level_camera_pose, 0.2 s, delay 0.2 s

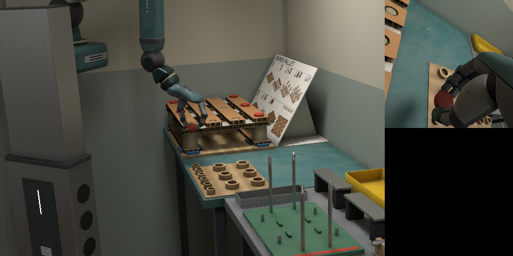R -25 440 1720, 0 100 -1, 94 -1 -33, 27, tips 15 25 124, 21 67 125, 4 68 125. Base. Camera 563, -1 25 97, 100 6 0
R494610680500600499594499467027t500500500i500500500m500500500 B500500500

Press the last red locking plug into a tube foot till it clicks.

R490604705500600500599500489012t500512497i500493499m501494498
